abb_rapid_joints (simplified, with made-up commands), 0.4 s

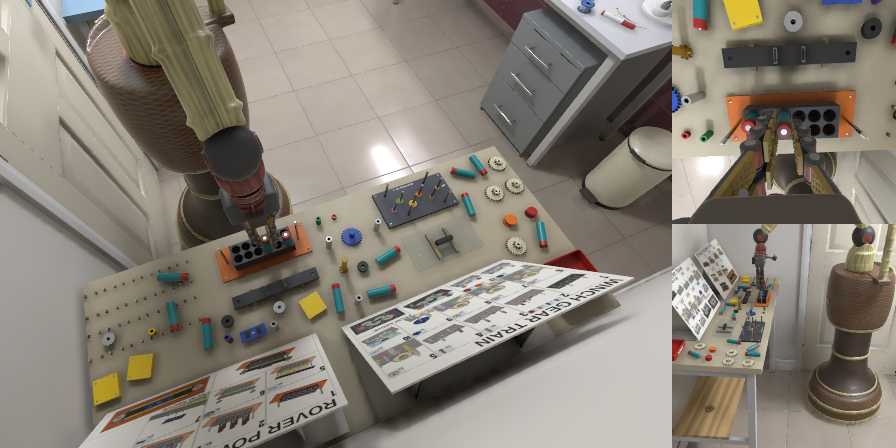R joints 3 20 37 85 0 37 9, 607 -34 94, 0 0 -100, -21 -98 0, 16. Torso joints 250. Base. Camera 963 -107 774, -38 28 -88, 57 82 2
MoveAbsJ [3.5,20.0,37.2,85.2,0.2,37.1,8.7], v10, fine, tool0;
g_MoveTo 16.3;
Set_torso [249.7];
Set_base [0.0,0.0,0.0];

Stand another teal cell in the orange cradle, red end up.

MoveAbsJ [3.5,20.3,37.2,85.1,0.1,37.0,8.8], v10, fine, tool0;
g_MoveTo 31.3;
